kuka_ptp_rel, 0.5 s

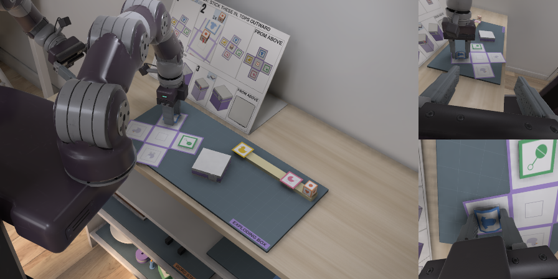R joints -17 76 17 50 0 36 99, 540 -41 825, 0 0 -100, -99 -15 0, 40. L joints 24 76 28 43 -128 -90 -152, 469 178 941, -15 -93 -34, -99 15 1, 94. Torso joints 831. Base. Camera -425 -655 1816, 64 33 -69, 47 -88 1

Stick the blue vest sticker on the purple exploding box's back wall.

R: PTP_REL {A1 -0.06, A2 0.34, A3 -0.10, A4 -0.24, A5 -0.05, A6 0.05, A7 0.41}
R: GRIP(39.9)
